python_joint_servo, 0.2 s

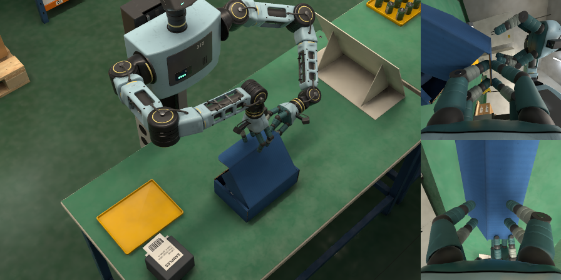R joints 99 16 -94 99 91 -86 -98, 439 15 1027, 13 0 -99, -99 -3 -13, 50, tips 18 -33 131, 19 33 131, -19 33 131, -19 -33 131. L joints 54 67 -88 102 0 53 -138, 409 103 996, 2 -100 0, -24 -1 97, 0, tips 19 5 130, 19 -7 131, -19 -5 130, -19 7 131. Torso joints 733. Base. Camera 1193 -817 2500, -46 39 -80, 65 76 -1
right.servo_j([1.727, 0.273, -1.649, 1.724, 1.580, -1.499, -1.717])
right.gripper.move(0.050)
right.move_thumb(0.018, -0.033, 0.131)
right.move_index(0.019, 0.033, 0.131)
right.move_middle(-0.019, 0.033, 0.131)
right.move_ring(-0.019, -0.033, 0.131)
left.servo_j([0.949, 1.162, -1.538, 1.782, -0.004, 0.932, -2.404])
left.gripper.move(0.000)
left.move_thumb(0.019, 0.005, 0.130)
left.move_index(0.019, -0.007, 0.131)
left.move_middle(-0.019, -0.005, 0.130)
left.move_ring(-0.019, 0.007, 0.131)
torso.move(0.733)
base.move(0.000, 0.000, 0.000)

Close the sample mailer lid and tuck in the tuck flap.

right.servo_j([1.727, 0.272, -1.648, 1.725, 1.582, -1.501, -1.716])
left.servo_j([0.947, 1.163, -1.537, 1.783, -0.005, 0.934, -2.409])
left.move_thumb(0.019, -0.016, 0.118)
left.move_index(0.019, 0.031, 0.101)
left.move_middle(-0.019, 0.029, 0.104)
left.move_ring(-0.019, -0.029, 0.103)
